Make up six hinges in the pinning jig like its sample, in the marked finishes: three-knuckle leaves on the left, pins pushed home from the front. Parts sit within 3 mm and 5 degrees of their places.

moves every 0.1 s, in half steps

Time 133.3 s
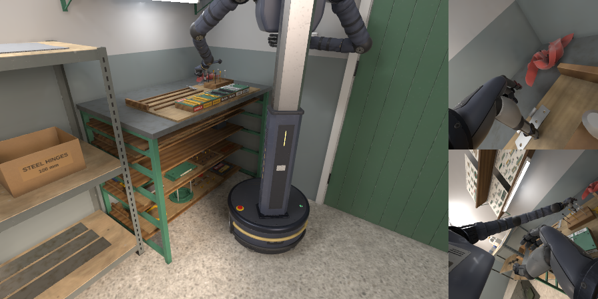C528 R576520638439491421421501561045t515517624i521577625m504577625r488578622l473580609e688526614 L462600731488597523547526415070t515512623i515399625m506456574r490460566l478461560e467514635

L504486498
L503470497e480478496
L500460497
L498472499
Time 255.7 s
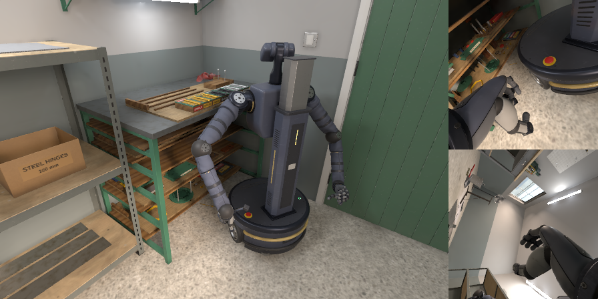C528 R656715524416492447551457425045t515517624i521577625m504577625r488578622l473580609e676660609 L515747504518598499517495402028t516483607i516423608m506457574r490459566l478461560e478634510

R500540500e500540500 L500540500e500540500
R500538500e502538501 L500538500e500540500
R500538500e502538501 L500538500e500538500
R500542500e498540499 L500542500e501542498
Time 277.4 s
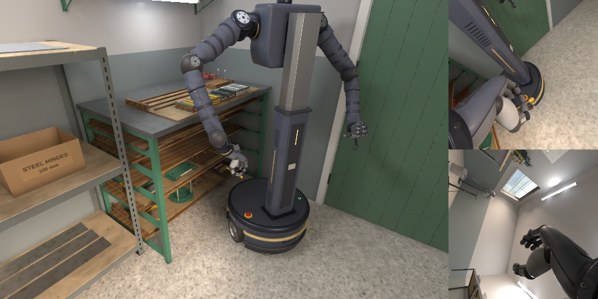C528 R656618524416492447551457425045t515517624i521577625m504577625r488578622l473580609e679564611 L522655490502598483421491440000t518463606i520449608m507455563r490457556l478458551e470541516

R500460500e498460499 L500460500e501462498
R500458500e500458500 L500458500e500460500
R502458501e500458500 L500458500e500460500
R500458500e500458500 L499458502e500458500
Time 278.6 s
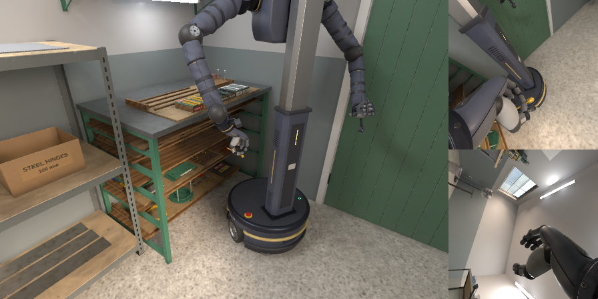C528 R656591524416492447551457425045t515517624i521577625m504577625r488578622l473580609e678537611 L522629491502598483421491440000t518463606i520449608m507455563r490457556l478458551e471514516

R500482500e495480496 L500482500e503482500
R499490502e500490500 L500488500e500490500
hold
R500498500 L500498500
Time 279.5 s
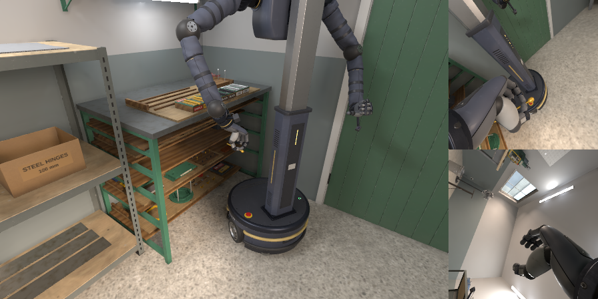C528 R654592529418487445556464425045t515517624i521577625m504577625r488578622l473580609e676536613 L522625496506598482419494441000t518463607i520449608m507455563r490457556l478458551e467509519

R466542590513492543500 L490462600494504479500
R455548596516492549500 L487456609499500477500t501493497i502510491
R447550597518492553500e455530554 L487454609503498479500
R440548596519494557500e451528553 L487452606507492483500
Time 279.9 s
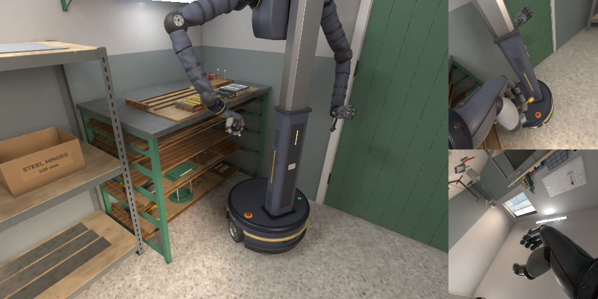C528 R646602549430466437568495427045t515517624i521577625m504577625r488578622l473580609e668542624 L520616520521596480419506442000t518463606i519450608m507455563r490457556l478458551e454503530

R432544592521496558500e452522549 L486450604513486485500
R425538589522498559500e454518547 L487448603519480487500
R418536585524500561500 L487448603524476491500
R410532578524500561500 L488446601527472497500
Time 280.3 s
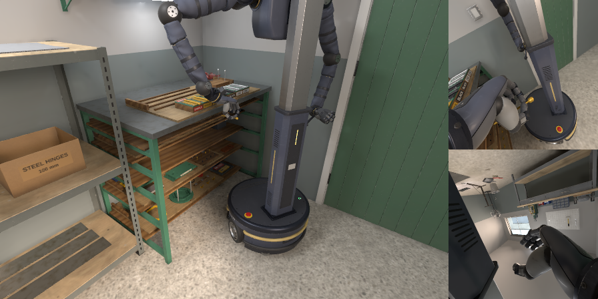C528 R630610569452450428562538431045t515517624i521577625m504577625r488578622l473580609e657547634 L517604543531595497428521433000t518463606i519450608m507455563r490457556l478458551e449494534

R404526573525500559500 L491444598528468501500
R398520568527502561500 L495444600529468504500
R395514562528504559500 L500446601527468508500
R393510555529504558500e467502535 L506450596521474510500
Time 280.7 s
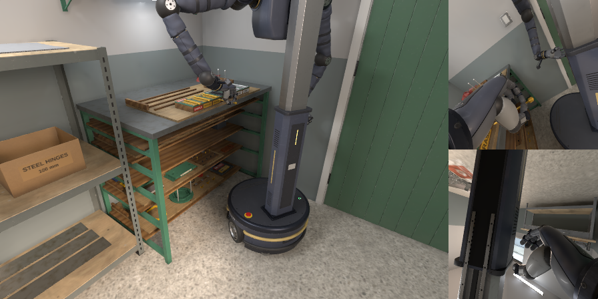C528 R608615584475448418534574442045t515517624i521577625m504577625r488578622l473580609e648549641 L515592567526594523445534424000t518463606i519450608m507455563r490457556l478458551e447488534

R390506550529506555500e467500532 L512456590512480511500
R385498540530506550500 L511466576506486508500
R385494535533506547500 L509474556503492505500
R383490528533508545500 L506486529
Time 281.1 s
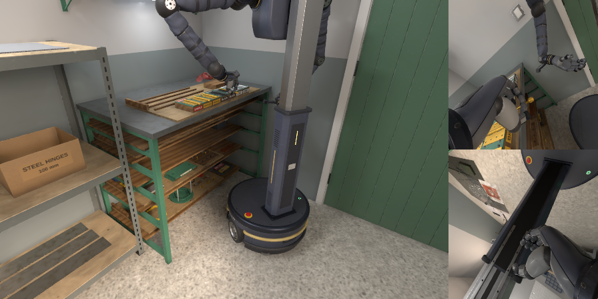C528 R584616593491462408498593462045t515517624i521577625m504577625r488578622l473580609e641549647 L517584584517594531451535420000t518463606i519450608m507455563r490457556l478458551e447487534

R384484520532508539500
R383480512535510533500
R384478508534510527500e473500516
R394474503531510522500e467498516
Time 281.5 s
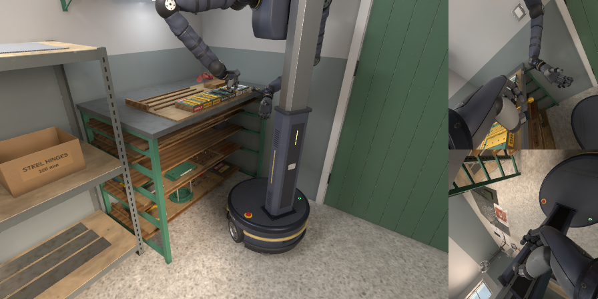C528 R558613596493485401470595488045t515517624i521577625m504577625r488578622l473580609e634549650 L518584585517594531451535420000t518463606i519450608m507455563r490457556l478458551e447487534

R405474499528510517500e468498512
R425478495523508510500
R447484494516506506500
R471490496509504502500
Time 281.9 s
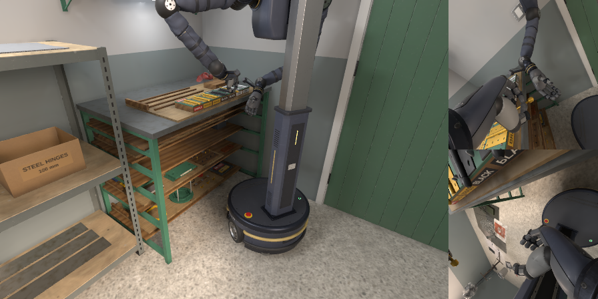C528 R540608595488502401461592506045t515517624i521577625m504577625r488578622l473580609e628549652 L517584585517594531451535420000t518463606i519450608m507455563r490457556l478458551e447487534

hold
R502500501500502500500
R503502500
hold
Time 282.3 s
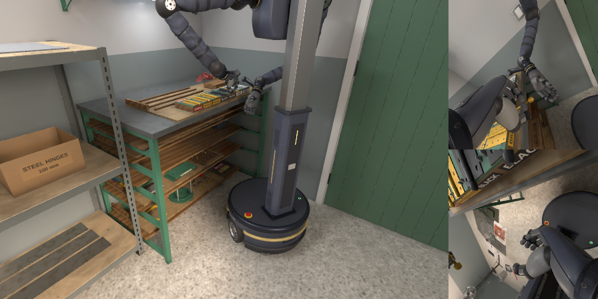C528 R539608595487503401461592508045t515517624i521577625m504577625r488578622l473580609e627549652 L518584585517594531451535420000t518463606i519450608m507455563r490457556l478458551e447487534

hold
hold
L505520504503496500500
L505540510
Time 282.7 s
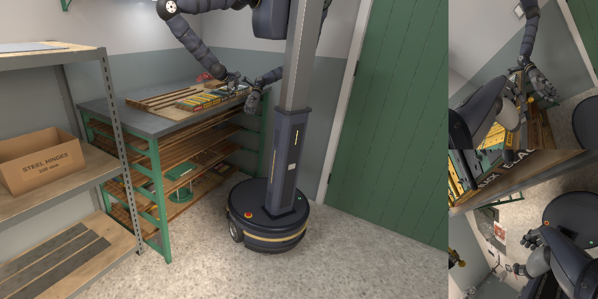C528 R539608595487503401461592508045t515517624i521577625m504577625r488578622l473580609e627549652 L518587586516593532453536420000t518463606i519450608m507455563r490457556l478458551e448489534

L491546513
L474546514499502502500
L473542516
L478536513497502500500
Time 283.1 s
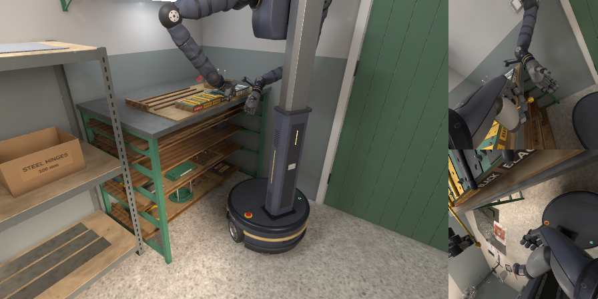C528 R539608595487503401461592508045t515517624i521577625m504577625r488578622l473580609e628549652 L514596589516593532452536420000t518463606i519450608m507455563r490457556l478458551e450496534

L489520506
L497506500
hold
hold
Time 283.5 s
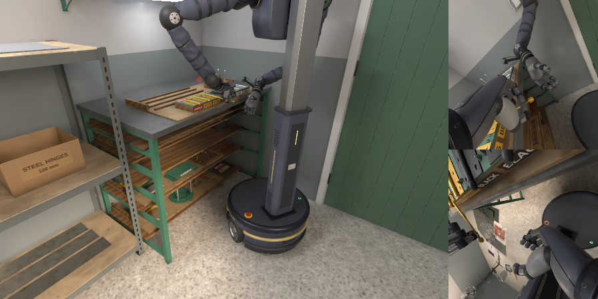C528 R539608595487503401461592508045t515517624i521577625m504577625r488578622l473580609e628549652 L513598589516594531451535420000t518463606i519450608m507455563r490457556l478458551e450498534

L499498502497508497500
L499498502495516493500
L499498502494518492500
L499498502494516492500
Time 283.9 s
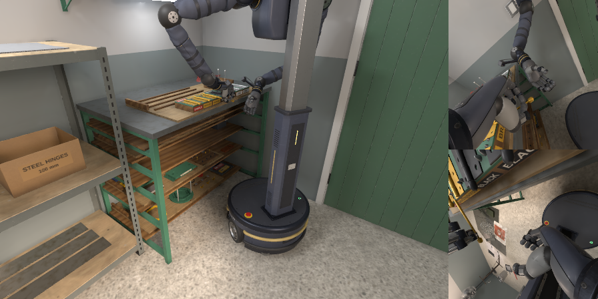C528 R539608595487503401461592508045t515517624i521577625m504577625r488578622l473580609e628549652 L513598589524594525444535424000t518463606i519450608m507455563r490457556l478458551e448496536

L500498500494514492500
L500498500495512493500
L500500500497510495500
L500500500497508497500
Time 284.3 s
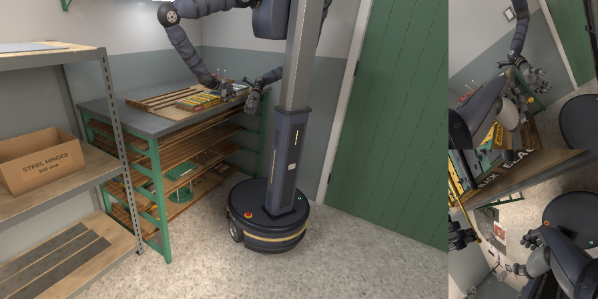C528 R539608595487503401461592508045t515517624i521577625m504577625r488578622l473580609e628549652 L513598589530593520440535428000t518463606i519450608m507455563r490457556l478458551e447496539

L500500500498504499500
hold
hold
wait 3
L502498501
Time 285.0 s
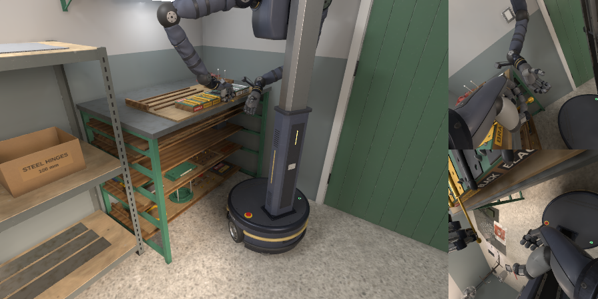C528 R539608595487503401461592508045t515517624i521577625m504577625r488578622l473580609e627549652 L513598589531593519439535429000t518463606i519450608m507455563r490457556l478458551e447496539

hold
hold
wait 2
L500500500498502499500
hold
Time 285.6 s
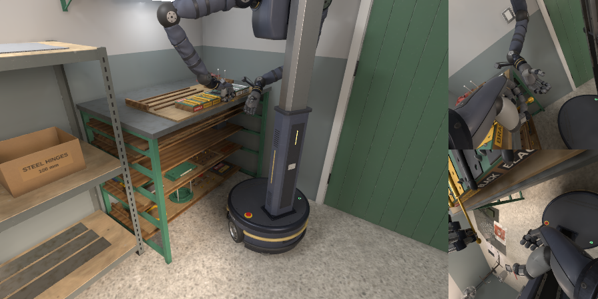C528 R539608595487503401461592508045t515517624i521577625m504577625r488578622l473580609e627549652 L513598589531593519439535429000t518463606i519450608m507455563r490457556l478458551e447496540

L499500502
L499500502
L497500503
L497500503
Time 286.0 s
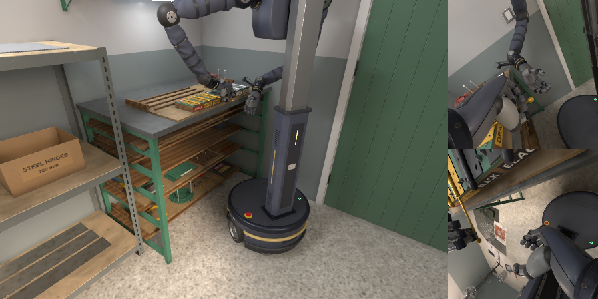C528 R539608595487503401461592508045t515517624i521577625m504577625r488578622l473580609e628549652 L513598589531593518439535429000t518463606i519450608m507455563r490457556l478458551e446496540

L497500503
L496500505
L495500503
hold
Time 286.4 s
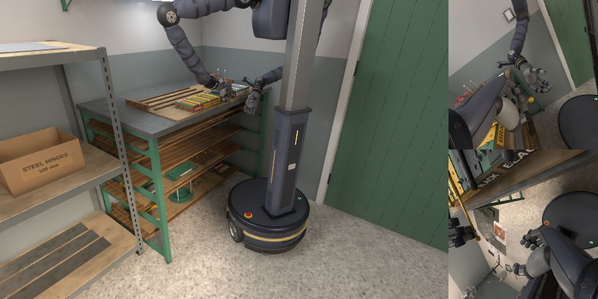C528 R539608595487503401461592508045t515517624i521577625m504577625r488578622l473580609e628549652 L512598590531593518439535429000t518463606i519450608m507455563r490457556l478458551e446495540

hold
hold
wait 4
L496500502
L493500505
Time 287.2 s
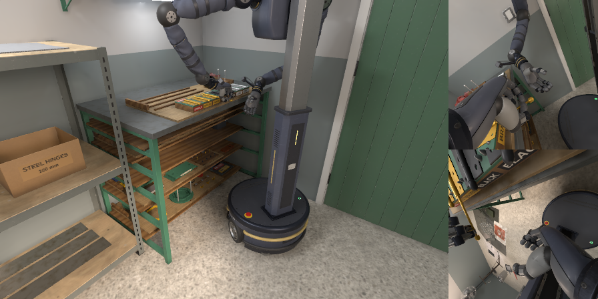C528 R539608595487503401461592508045t515517624i521577625m504577625r488578622l473580609e628549652 L511598590531593518439535429000t518463606i519450608m507455563r490457556l478458551e446495540

L491500508
L488500508
L488500508
L489500509
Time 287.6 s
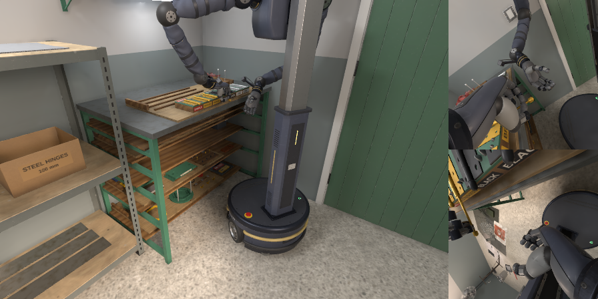C528 R539608595487503401461592508045t515517624i521577625m504577625r488578622l473580609e628549652 L509598592531593518439535429000t518463606i519450608m507455563r490457556l478458551e446495541

L485500511
L482498514
L481498515
L482500514
